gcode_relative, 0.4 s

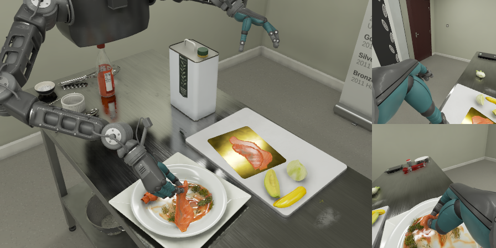R 694 -185 993, 32 64 -70, 89 -46 -2, 0, tips 16 38 123, 16 55 124, 6 44 68, -10 42 60. L 508 295 1208, 51 -25 -82, -61 -78 -14, 96, tips 15 12 123, 21 -106 124, 4 -106 125, -13 -107 122. Camera 1266 -621 1742, -63 50 -59, 62 78 0

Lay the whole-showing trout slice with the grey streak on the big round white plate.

T1 G91 G1 X-26.1 Y2.6 Z-22.1 A4.5 B9.1 C8.5 S0.0
